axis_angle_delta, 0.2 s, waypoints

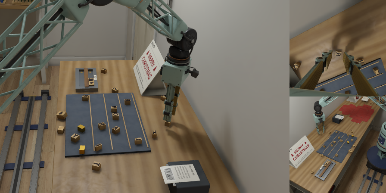R 911 -245 63, 0 2 -100, -99 -12 0, 45. Base. Camera -185 -690 820, 77 40 -51, 50 -86 7

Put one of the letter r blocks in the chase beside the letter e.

position: -0.1 -0.6 -0.3; rotation: -0.65 0.19 -0.74 1.8
base: 0.0 0.0 0.0
